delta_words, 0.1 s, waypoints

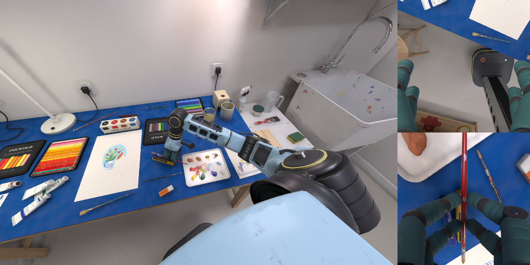R -127 560 326, -22 95 -24, -27 -29 -92, 3, tips 19 -9 130, 19 10 131, -19 10 131, -19 -10 130. L -502 209 78, 0 100 0, 83 0 56, 112, tips 19 66 131, 19 -66 131, -19 -66 131, -19 66 131. Base. Head -34 49. Camera 613, 0 75 66, 100 0 0

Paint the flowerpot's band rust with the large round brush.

R right 10 away 25 tipaway 3 cw 7 tipright 4 close 3t500503499i500497499m500495498r500505498 L right 0 tipaway 0 E501500
